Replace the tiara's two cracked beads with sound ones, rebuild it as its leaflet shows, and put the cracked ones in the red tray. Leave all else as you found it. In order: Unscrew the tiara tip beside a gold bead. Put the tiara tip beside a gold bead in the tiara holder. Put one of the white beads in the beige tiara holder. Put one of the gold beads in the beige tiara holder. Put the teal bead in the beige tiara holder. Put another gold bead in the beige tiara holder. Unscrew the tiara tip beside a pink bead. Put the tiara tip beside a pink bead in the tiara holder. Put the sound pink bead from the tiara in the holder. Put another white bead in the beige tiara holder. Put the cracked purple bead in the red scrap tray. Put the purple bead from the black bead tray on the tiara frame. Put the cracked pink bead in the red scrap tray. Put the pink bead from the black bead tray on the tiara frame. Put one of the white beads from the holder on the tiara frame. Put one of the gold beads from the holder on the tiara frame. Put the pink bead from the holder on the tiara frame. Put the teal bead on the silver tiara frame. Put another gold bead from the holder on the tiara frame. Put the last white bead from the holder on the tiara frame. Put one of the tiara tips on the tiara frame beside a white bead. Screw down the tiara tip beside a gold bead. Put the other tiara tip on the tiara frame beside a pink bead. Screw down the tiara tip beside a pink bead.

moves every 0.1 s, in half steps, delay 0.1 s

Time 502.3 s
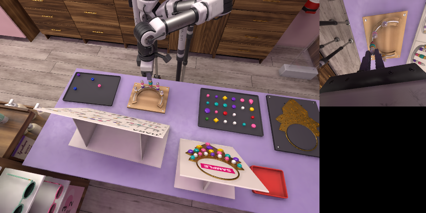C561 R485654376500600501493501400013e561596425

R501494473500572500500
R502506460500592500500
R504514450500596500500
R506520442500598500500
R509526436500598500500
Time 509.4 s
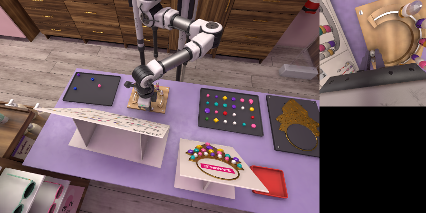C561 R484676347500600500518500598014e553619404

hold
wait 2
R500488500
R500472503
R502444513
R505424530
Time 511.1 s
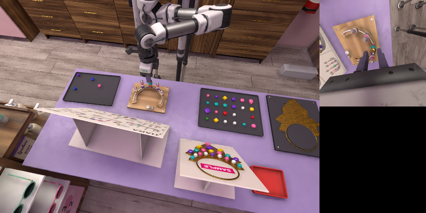C561 R486658376500600499518501598025e564610420

R500512500
hold
hold
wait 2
R503500500500500500485
hold
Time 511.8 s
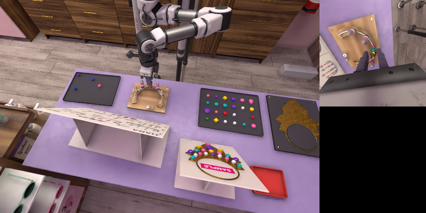C561 R486662376500600499519501598025e564611420

R503500500
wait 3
R500500500500500500493
hold
R500500500500500500504
hold
R500498500
R501484499
R500466497
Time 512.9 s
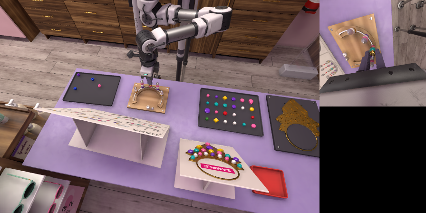C561 R486662376500600499518500598016e564611421

R500452497
R499448496
R496462482
R490482462
R481508439
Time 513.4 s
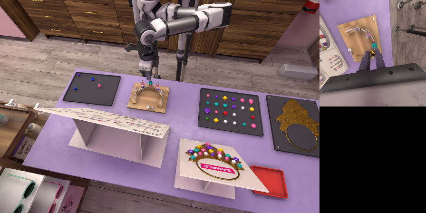C561 R486651373500600500519500598016e563607420

R474528424
R471546418
R474556421
R477566432
R480570444
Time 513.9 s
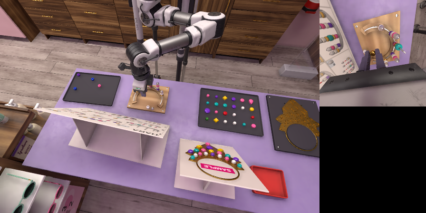C561 R479661355500600500519500598016e554610407

R487566462
R494556480
R500538494
R499524499500500500514
R500512500500500500510
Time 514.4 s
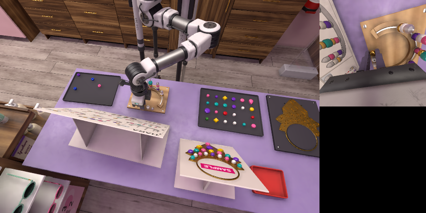C561 R477674348500600500518500598016e550617401

R500506500
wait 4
R500500500
hold
hold
R501494499
R503482500500500500505
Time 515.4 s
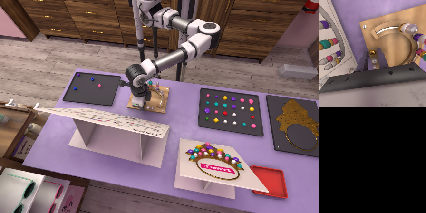C561 R477676348500600500519500598026e550618401

R507452510
R512424525
R519414552
R525420575
R528436589
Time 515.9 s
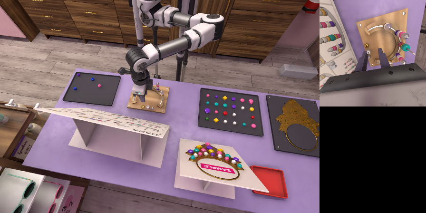C561 R480660355500600499519501598031e553611405

R526454590
R524480582
R518502565
R509532537
R503552511
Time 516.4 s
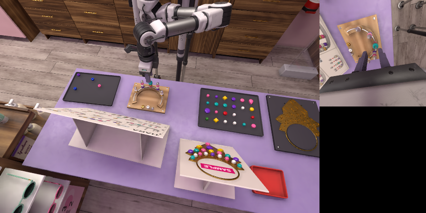C561 R486653374500600499519501598031e562606420

R501556501
R501546501
R501530501
R500518500
hold
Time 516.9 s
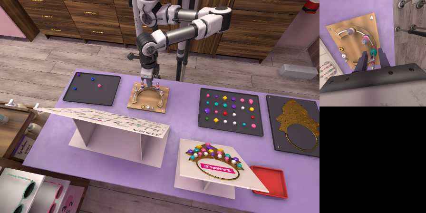C561 R486665375500600500518500598031e564612420

hold
R499500501
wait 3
R501502501500500500484
R500502503
R500502503
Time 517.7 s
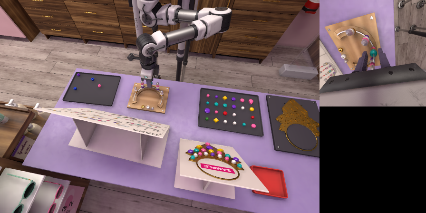C561 R486665375500600500518500598031e564612420

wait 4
R501500499500500500493
hold
hold
R499486499499500499504
R499470499
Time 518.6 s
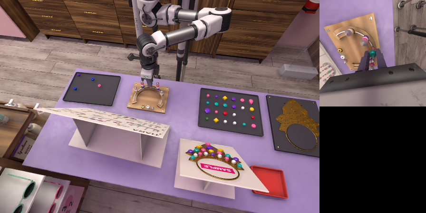C561 R486666376500600500519500598020e564613420

R499454499
R499448499
R500448500
R500450497
R493466485
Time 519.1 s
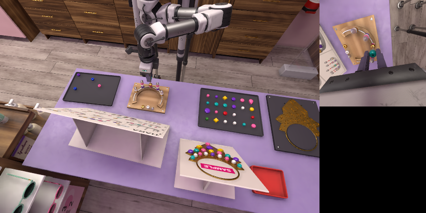C561 R486655376501600499519501598020e563607421

R481486465
R470512445
R461532428
R458546423
R458554426499500501500
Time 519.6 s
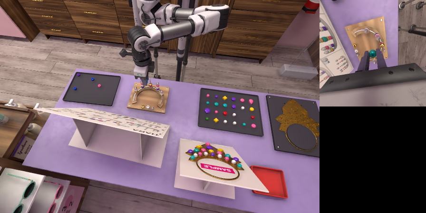C561 R481653366501600500519500598020e557606412

R461566431
R467574440
R481568459
R493556479
R499538493
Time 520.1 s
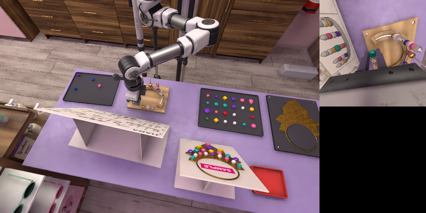C561 R472669350500600500519500598020e547613399

R500526497500500500515
R500514500500500500511
R500508500
hold
hold
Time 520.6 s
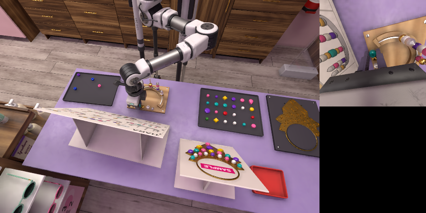C561 R472675349500600499519501598020e547616398

hold
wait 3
R500484500
R500466503500500500495
R507436515
R516416532
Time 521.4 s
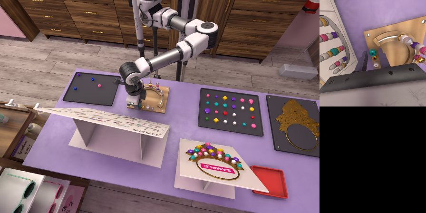C561 R472673349500600499519501598031e547615398

R529418556500500500505
R538434576
R545452589
R545464591
R539484577
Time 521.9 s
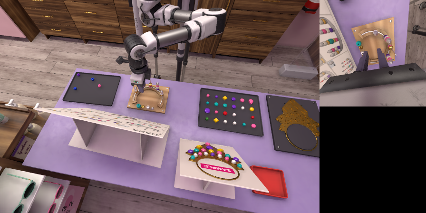C561 R479655364500600499519501598026e556606411

R530506558
R516538532
R506562514
R500568503
R500558500
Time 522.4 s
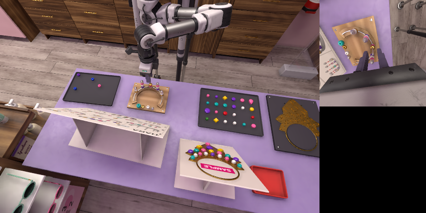C561 R485659376500600499519501598026e564609421

R500538500
R501522501
hold
hold
hold
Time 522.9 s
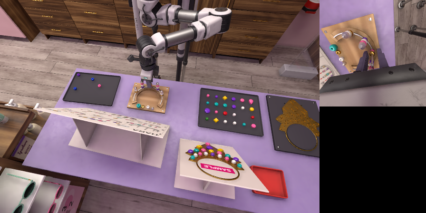C561 R486668376500600500519500598026e564613420

hold
hold
R500502497500500500485
R501504496
R501502496
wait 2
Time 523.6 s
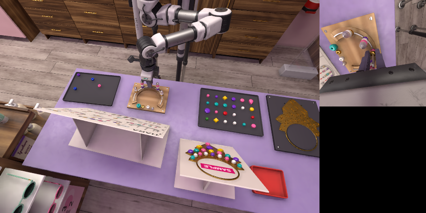C561 R486669376500600500519500598016e564613420

hold
R501500499500500500493
hold
R501500499500500500504
hold
R501498499
R501484499
R503466500
R503450500
R504442501
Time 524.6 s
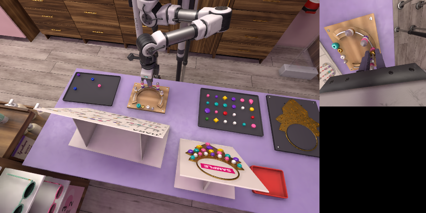C561 R486664376500600500518500598016e564612420

R503438500
R503442497
R507462482
R512490462
R516526440
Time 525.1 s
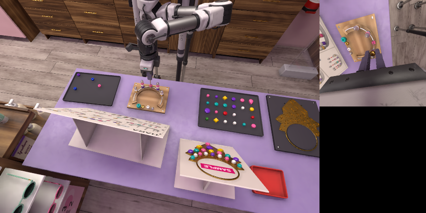C561 R487652374500600500519500598016e563606421

R518552428
R516572429
R513582440
R507580462
R503568480
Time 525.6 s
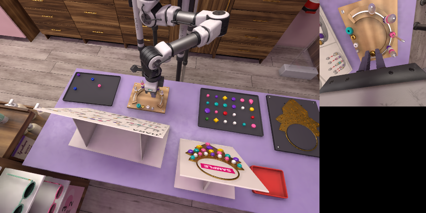C561 R491667358500600500519500598016e561613415

R497546492
R499528496497500500515
R497514497499500499510
R499508499500500500500
hold
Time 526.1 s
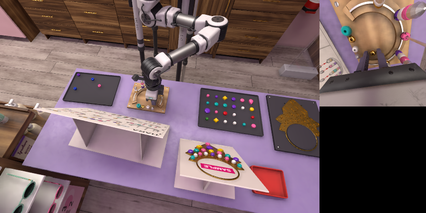C561 R491676356501600499519501598030e561618413

hold
hold
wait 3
R500492500
R500480500500502500500
R496454507500508500500
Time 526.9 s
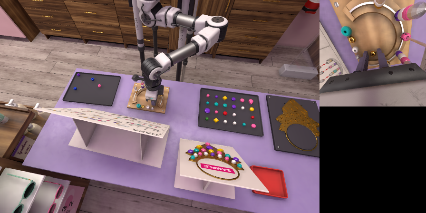C561 R491676356500600499519500598026e561618413

R487432516500514500500
R474424536500518500500e494468503
R458432554500520500500e490470499
R447446566500520500500e490474496
R444460566500520500500
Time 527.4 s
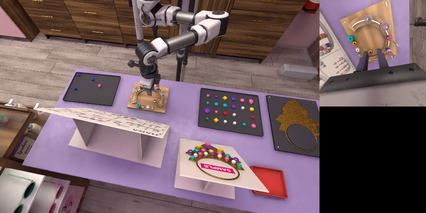C561 R486661362500600499530501595026e560612413

R454482556500520500500
R467502540501518499500
R482522521
R493532507501504501500
R500528503
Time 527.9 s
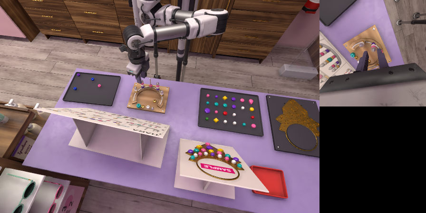C561 R476657374501600499544501590026e557609411

R500518500
hold
hold
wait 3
R501502501500500500474
R504504501
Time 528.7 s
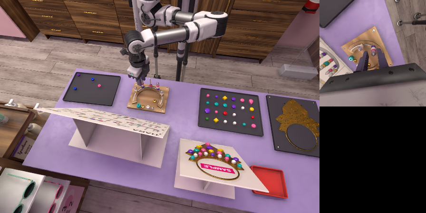C561 R476661374500600499545501589026e558611411

hold
hold
R500500500
hold
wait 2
R500500500500456500500
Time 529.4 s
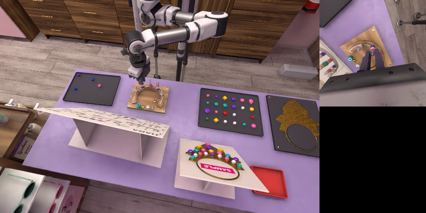C561 R476662375500600499545501589013e558612411

R500502500500412500500
R500502500500390500500
R500502500500390500500
R501502499500388500500
R500500497500388500500e493466510
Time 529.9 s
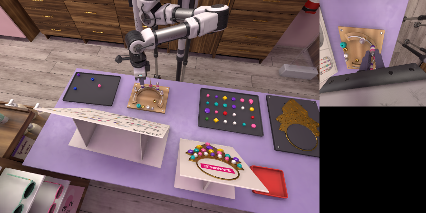C561 R476662375500600499479501598013e558605414

R500500497500388500500e496492501
R500500497500388500500
R500500497500388500500e500506497
R500500497500388500500e500498500
R501500496500388500500e501506499
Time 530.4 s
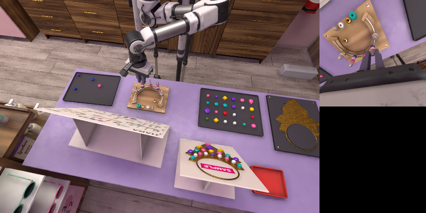C561 R476662375501600500407500536013e557600415

R503500497500388500500e500500500
R503500497499388499500e503510497
R503500497499388499500e501504499
R503500497499388499500e499496501
R503500497500388500500e500502500
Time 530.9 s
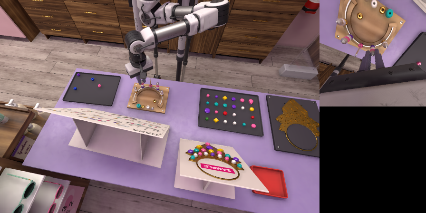C561 R475662375500600501418500442013e557602415

R503500497500388500500
R503500497500394500515e493476507
R503500497500422497509
R501500499500454497500
hold
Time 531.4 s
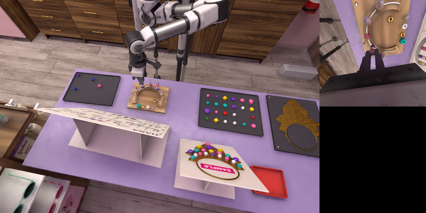C561 R475662375499600501494501400013e556598416

R500500500500494500500
hold
hold
hold
hold
R500500500500546500500
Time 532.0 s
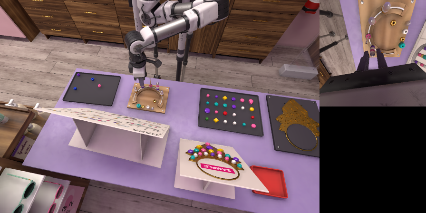C561 R476662374500600501503501400022e556596416

R501500499500590500500
R501502499500612500500e510550484
R500502500500612500500
R499500501500614500500
R499498501500614500500
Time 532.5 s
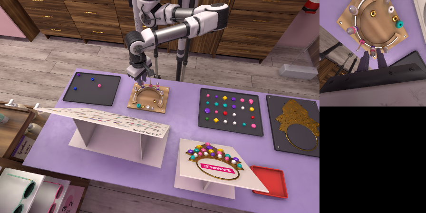C561 R476662375500600501431501428022e557605414

R500500500500614500500
R500502500500612500500
R500502500500612500500e501542487
R500500500500614500500
R500500500500614500500e501516496
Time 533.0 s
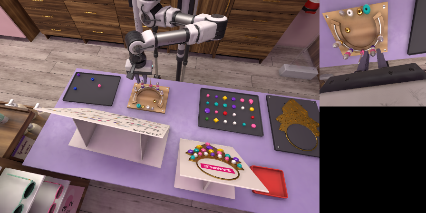C561 R476662375501600500402501519022e558614410

R500500500500614500500e501498501
R501500501500612500500
R500500500500612500500e501500501
R500500500500614500500e503496503
R500500500500614500500
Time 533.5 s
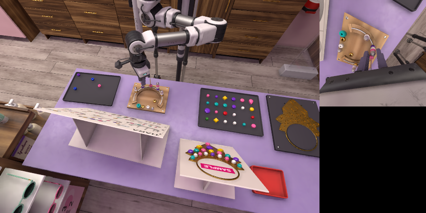C561 R476662375501600499463501593022e558617410

R500500500500614500500e499492501
R499500499500612500500
R501500499500612500500e499504499
R500500500500614500500e499494501
R501500499500614500500
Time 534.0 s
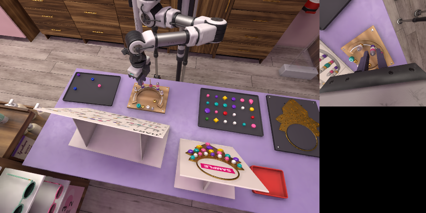C561 R476662374500600499558501582022e558617410

R500498500500614500500e499510496
R500500500500614500500e501498501
R500502500500612500500e500490503
R501500501500612500500
R501500501500614500500e501500501
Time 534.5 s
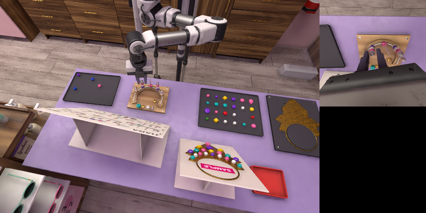C561 R476662374499600500600501496022e558616410

R500500500500614500500e501496501
R501498501499608499478
R500498500500578500500
R499500499500546500500
R500500497499520499500
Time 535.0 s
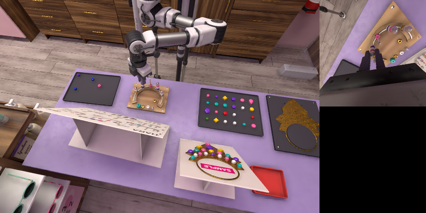C561 R476662375499600501563501422013e558619410

hold
hold
hold
hold
R500500497500454500500
R500500497500410500500
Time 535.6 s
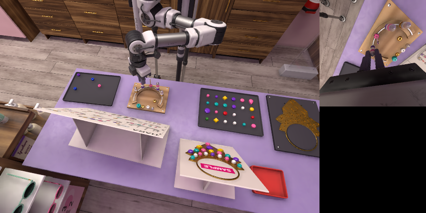C561 R476662375499600500560501420013e558620409

R500500497500386500500
R501502496500384500500
R501502496499384499500e499456513
R501502496499384499500
R501502496500382500500
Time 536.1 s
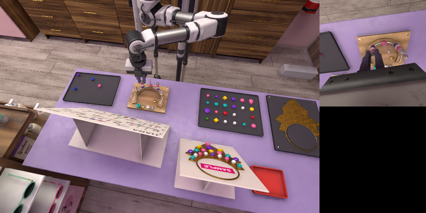C561 R476662375499600500600501503013e558612411

R501502496500382500500
R501502496499384499500
R504502496499384499500
R504502496499384499500e499484507
R503502497500382500500
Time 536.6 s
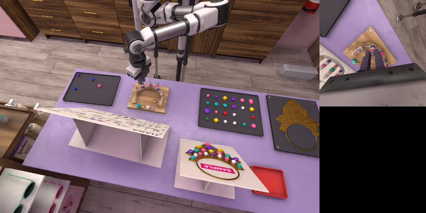C561 R476662375500600500551501586013e557601415

R503502497500384500500e501506499
R503502497499384499500e500498500
R504502499500384497500e501510496
R503502500501384499500e500498500
R503502500500384500500e500504500
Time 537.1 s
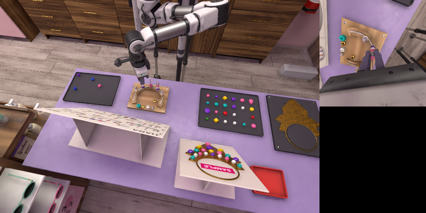C561 R476662375500600500456501590013e557601415

R503502500500382500500e499498501
R503502500501382499500e499496501
R501502501501384499500e501502499
R501502501500384500500
R501502501500384500500e501504499
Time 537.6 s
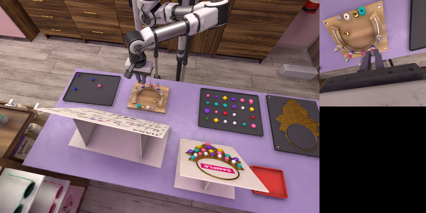C561 R476661375500600500401500511013e557601415

R501502501500384500500e499496501
R500502500501386499500e503506497
R500502500500386500500e499500499
R500502500500386500500e503510497
R500502500500386500500e501504499
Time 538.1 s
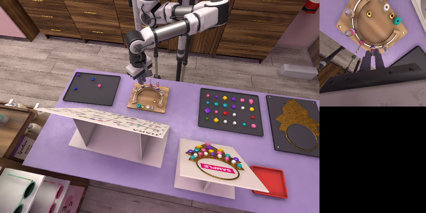C561 R476661375500600500437500422013e557601415

R500502500500392500515
R499502499500420500509
R499502499500454500500
R499502499500480500500
hold
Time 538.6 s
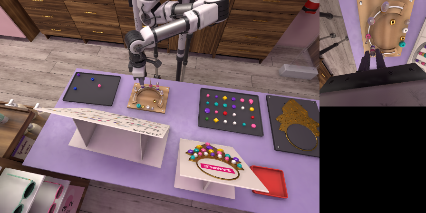C561 R476662374500600501502501400022e556598416

hold
hold
R500500500
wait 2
R500500500500544500500
R500500500500588500500e510542487
R500500500500612500500
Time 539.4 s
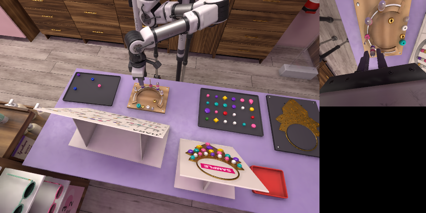C561 R476662375500600501483501401022e556598415

R500502500500614500500
R500500500500614500500
R500500500500614500500
R501500499500612500500e501542487
R500500500500612500500
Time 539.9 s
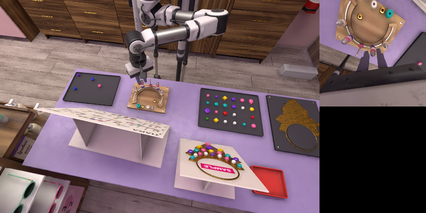C561 R476662375500600500408500461022e558610412

R500500500500614500500
R500500500500614500500
R500502500500614500500e499502499
R500502500500614500500
R500500500500612500500e499502499
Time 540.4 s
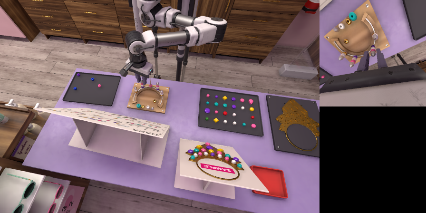C561 R476662375501600500417501556022e558617410

R499500501500612500500e499492501
R499500499500614500500
R500500500500614500500e500498500
R500500500500614500500e499492501
R501500501500612500500
